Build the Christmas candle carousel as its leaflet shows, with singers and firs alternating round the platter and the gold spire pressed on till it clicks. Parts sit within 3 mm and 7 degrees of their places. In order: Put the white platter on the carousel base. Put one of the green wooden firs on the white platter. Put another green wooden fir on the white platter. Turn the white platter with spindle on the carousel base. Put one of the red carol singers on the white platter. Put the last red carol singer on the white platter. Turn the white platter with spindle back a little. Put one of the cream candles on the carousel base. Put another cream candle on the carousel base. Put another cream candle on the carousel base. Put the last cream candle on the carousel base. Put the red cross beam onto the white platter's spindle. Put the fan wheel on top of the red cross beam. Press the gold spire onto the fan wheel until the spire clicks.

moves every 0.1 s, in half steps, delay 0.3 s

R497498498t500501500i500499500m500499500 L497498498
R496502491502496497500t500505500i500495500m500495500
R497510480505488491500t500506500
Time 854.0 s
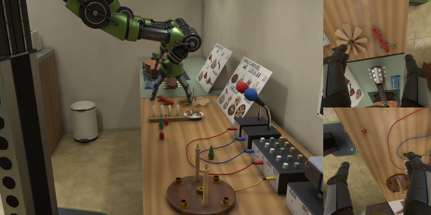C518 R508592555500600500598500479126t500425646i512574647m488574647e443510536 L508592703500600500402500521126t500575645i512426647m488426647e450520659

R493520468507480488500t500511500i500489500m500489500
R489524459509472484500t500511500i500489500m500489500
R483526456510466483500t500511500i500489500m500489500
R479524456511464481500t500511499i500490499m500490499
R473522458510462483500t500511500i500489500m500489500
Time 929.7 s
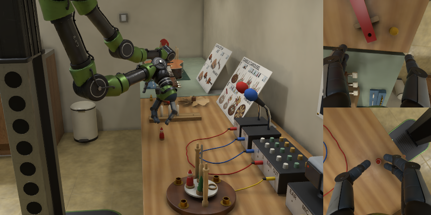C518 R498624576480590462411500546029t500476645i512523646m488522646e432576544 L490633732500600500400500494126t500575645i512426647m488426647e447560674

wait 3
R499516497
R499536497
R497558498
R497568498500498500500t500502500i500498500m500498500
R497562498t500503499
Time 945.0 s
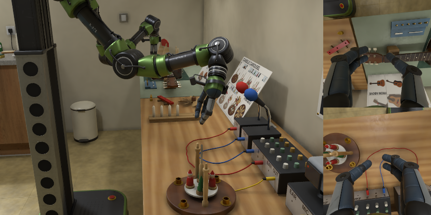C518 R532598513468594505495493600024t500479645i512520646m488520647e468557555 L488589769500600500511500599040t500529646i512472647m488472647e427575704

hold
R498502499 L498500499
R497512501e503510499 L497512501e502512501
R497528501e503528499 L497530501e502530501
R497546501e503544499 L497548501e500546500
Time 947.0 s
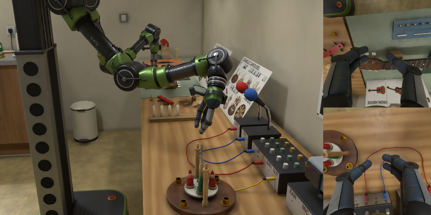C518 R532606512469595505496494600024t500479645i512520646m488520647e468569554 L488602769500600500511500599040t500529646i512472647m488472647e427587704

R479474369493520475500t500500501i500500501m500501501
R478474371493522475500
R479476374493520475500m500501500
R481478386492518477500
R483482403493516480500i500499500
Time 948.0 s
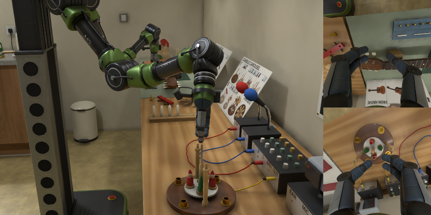C518 R527595468498600501520499598022t500480646i512519647m488519647e464563534 L488602769500600500511500599040t500529646i512472647m488472647e427587704

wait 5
R499498502
R498496503
hold
hold
R499498502
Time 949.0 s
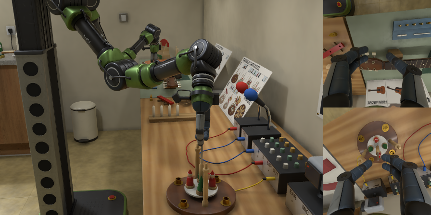C518 R526595465500600500521500598021t500480646i512518647m488518647e464563532 L488602769500600500511500599040t500529646i512472647m488472647e427587704

hold
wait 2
R500516500
R501536498
R499560497
R499576497
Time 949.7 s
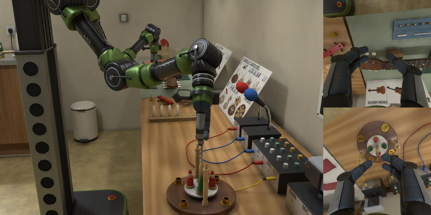C518 R526595465500600500521500598021t500480646i512518647m488518647e464563533 L488602769500600500511500599040t500529646i512472647m488472647e427587704

R497584498
R497582501t500501500i500499500
R496566503t500504499i500497499m500497499
R497548501t500502500i500498500m500498500
R497528501t500503499i500497499m500497499
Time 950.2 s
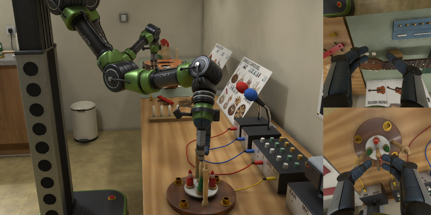C518 R527609464500600500521500598021t500480646i512518647m488518647e463564533 L488602769500600500511500599040t500529646i512472647m488472647e427587704

Rt500499500i500501500m500501500
Rt500500501i500500501m500500501
Rt500503501i500497501m500497501
Rt500504500i500495500m500496500
Rt500506500i500494500m500494500
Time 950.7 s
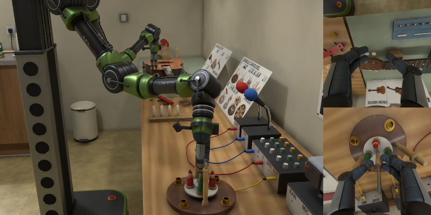C518 R527617464500600500521500598016t500483645i512516646m488516646e462566534 L488602769500600500511500599040t500529646i512472647m488472647e427587704

Rt500503499i500498499m500498499
Rt500505498i500496498m500496498
Rt500502499i500498499m500499499
Rt500504499i500496499m500496499
Rt500506498i500495499m500495499
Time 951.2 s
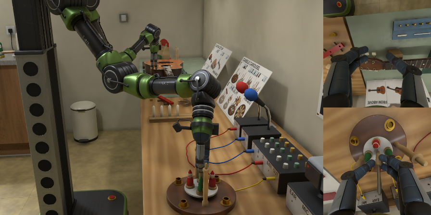C518 R527617464500600500521500598007t500488645i512512647m488512647e462566534 L488602769500600500511500599040t500529646i512472647m488472647e427587704

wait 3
R499496502501508498500
R497496501500516500500
R497496501500528500500
R497498501500534500500
R497498501498540499500
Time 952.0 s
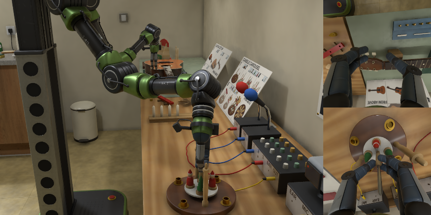C518 R527617464500600500522500598004t500489645i512510646m488510646e462566534 L488602769500600500511500599040t500529646i512472647m488472647e427587704

R497498501500542500500
R496498503500544500500
R496498503500544500500
R496498503500542500500
R496498503500538500500
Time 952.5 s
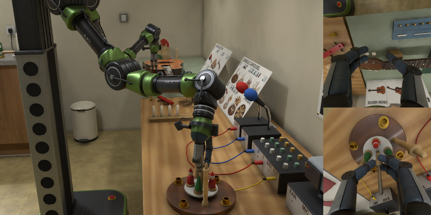C518 R527617464501600500544500590004t500489645i512510646m488510646e465562532 L488602769500600500511500599040t500529646i512472647m488472647e427587704

R497498501500530500500
R497498501500522500500
R497498501500514500500
hold
hold
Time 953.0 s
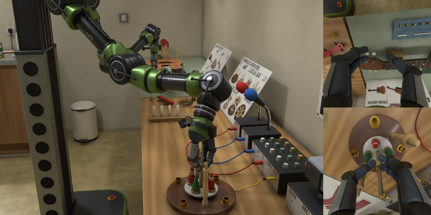C518 R526617464501600500568500573003t500489645i512510646m488510646e469556530 L488602769500600500511500599040t500529646i512472647m488472647e427587704

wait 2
Rt500504499i500497499m500497499
Rt500499500i500502500m500502500
Rt500493500i500507500m500506500
Rt500492500i500508500m500508500
Rt500492500i500508500m500507500
Rt500496500i500504500
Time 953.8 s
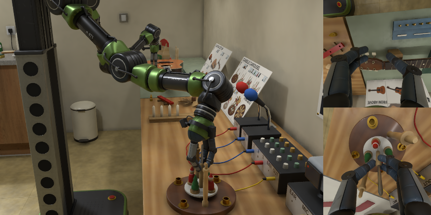C518 R526617464500600500572500569004t500489645i512510646m488510646e470555529 L488602769500600500511500599040t500529646i512472647m488472647e427587704

Rm500501500
hold
R497486501
R497468501
R497446501
R497426501
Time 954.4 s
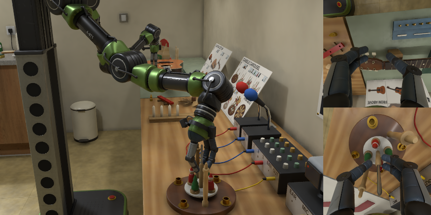C518 R526618464500600500572500569021t500481645i512518646m488518646e470555529 L488602769500600500511500599040t500529646i512472647m488472647e427587704

R493422508500498500500
R486434517500496500500
R473458535500490500500
R459478557498482499500
R442490580497474496500m500501500
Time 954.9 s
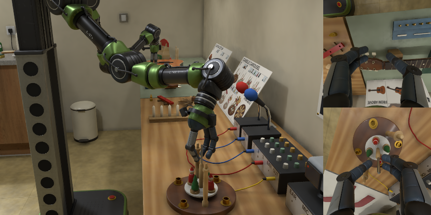C518 R526607464501600500572500569021t500481645i512518646m488518646e469555529 L488602769500600500511500599040t500529646i512472647m488472647e427587704

R429496598497468496500
R420498609497466496500
R418500614497464496500
R419500615497464496500i500501500
R423500617497462496500
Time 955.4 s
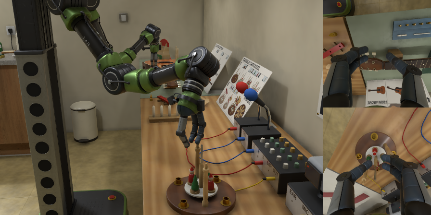C518 R518602476503600499562500578021t500481645i512518646m488518646e459570539 L488602769500600500511500599040t500529646i512472647m488472647e427587704

R426500619499462497500
R429502623499462497500
R432502625500462496500
R435502624500460496500
R438500626500460496500
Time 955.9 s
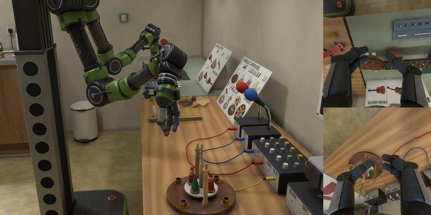C518 R502602500506600497540500592021t500481645i512519646m488519646e440586557 L488602769500600500511500599040t500529646i512472647m488472647e427587704

R444500629500460496500
R449500632501460494500
R457500634501460494500
R463498635501460494500
R468498635503460495500
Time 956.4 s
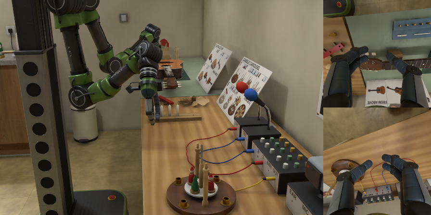C518 R489602526510599498513500599022t500481645i512519646m488519646e418592571 L488602770500600500511500599040t500529646i512472647m488472647e427587704

R472500636503460495500
R478500637504462493500
R485502636504462493500
R493502636506460494500
R499502637505460496500
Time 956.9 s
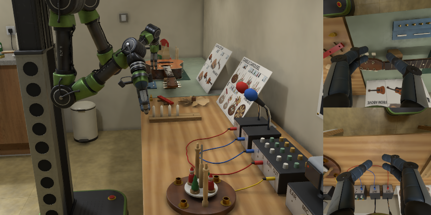C518 R482602554514599501485501599022t500481645i512519646m488519646e398592575 L488602770500600500511500599040t500529646i512472647m488472647e427587704

R502504639505460496500
R506502641505462496500
R509502640505462496500
R514500639507462495500
R517500638506462497500
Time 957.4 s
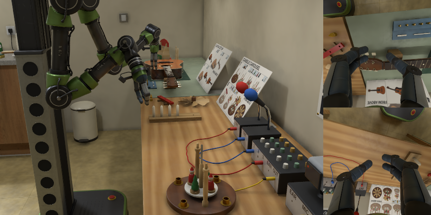C518 R481602582517598507459501591022t500481645i512519646m488519646e394591568 L488602770500600500511500599040t500529646i512472647m488472647e427587704

R521500638506462497500
R523502639506462497500
R522512632506466497500
R519530618506470497500
R514552593505476496500
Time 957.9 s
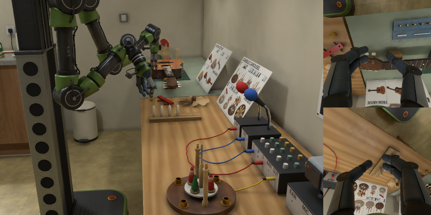C518 R483602611517598514436500577022t500481645i512519646m488519646e405592570 L488602770500600500511500599040t500529646i512472647m488472647e427587704

R509572562504482497500
R505576535
R503568515
R502548505
L498498499
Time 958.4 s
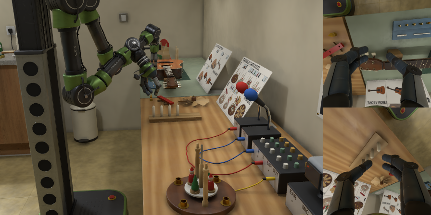C518 R487609633516597519422500562022t500481645i512519646m488519646e411592576 L488602770500600500511500599040t500529646i512472647m488472647e427587704

hold
hold
hold
hold
hold
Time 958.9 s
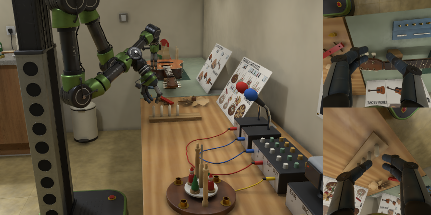C518 R488618635515597520421500561022t500481645i512519646m488519646e410592574 L488602770500600500511500599040t500529646i512472647m488472647e427587704

hold
hold
hold
R497500496
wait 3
R500512496
R501526494501498498500t500499500
R501540494t500503499i500498499m500498499
R500546496t500502500i500497500m500498500
R499544497t500501500i500499500m500499500
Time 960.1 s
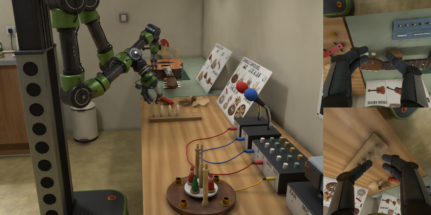C518 R488620635515597520421500561022t500480645i512519646m488519646e409592574 L488602770500600500511500599040t500529646i512472647m488472647e427587704

R499536497t500503499i500497499m500497499
Rt500499500i500501500m500501500
Rt500503500i500498500m500498500
R498502499t500498501i500501501m500502501
Rt500502500i500498500m500499500
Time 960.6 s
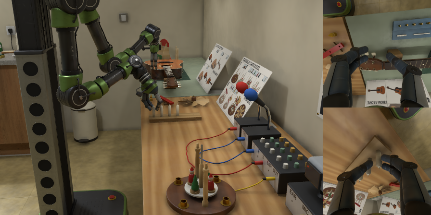C518 R488628634516597521420500560017t500483644i512517646m488517646e407592572 L488602770500600500511500599040t500529646i512472647m488472647e427587704

Rt500503501i500496501m500497501
hold
Rt500504500i500496500m500496500
Rt500504500i500495500m500495500
Rt500502499i500498499m500498499
Rt500505498i500496498m500496498
